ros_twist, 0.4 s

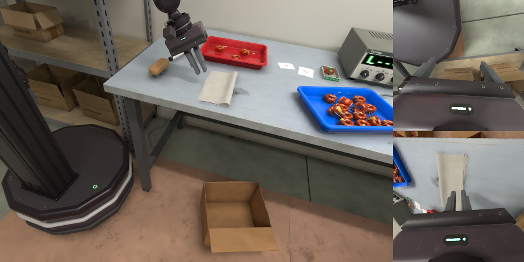R 163 -532 761, 6 -50 -86, -17 85 -50, 12. L 110 230 493, 9 0 -100, 21 98 2, 110. Camera -425 -676 1073, 70 16 -69, 29 -95 7

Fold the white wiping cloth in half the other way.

right_twist: {linear: {x: 0.090, y: -0.030, z: 0.074}, angular: {x: 0.36, y: 0.41, z: 1.15}}
right_gripper: {position: 0.028}
left_twist: {linear: {x: 0.000, y: 0.000, z: 0.004}, angular: {x: 0.00, y: 0.00, z: 0.00}}
left_gripper: {position: 0.110}
